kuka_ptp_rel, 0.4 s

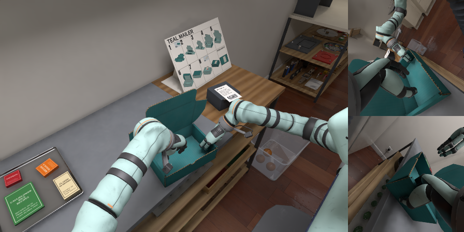R joints 35 47 -26 113 89 -82 -13, 479 -159 877, 26 -4 -97, 22 98 2, 4, tips 13 33 103, 16 49 104, 4 50 103. L joints 83 50 -63 104 112 -68 -12, 487 26 993, 23 2 -97, 8 100 4, 36, tips 13 -15 104, 18 -64 105, 4 -63 105. Torso joints 234. Base. Camera 170 332 1575, 52 -51 -68, -70 -72 0

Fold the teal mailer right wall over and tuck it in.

R: PTP_REL {A1 3.14, A2 -1.59, A3 -0.89, A4 -5.09, A5 1.85, A6 -0.11, A7 -3.65}
R: GRIP(0.1)
L: PTP_REL {A1 -2.95, A2 11.06, A3 3.77, A4 3.78, A5 4.10, A6 -0.12, A7 -2.20}
L: GRIP(36.5)
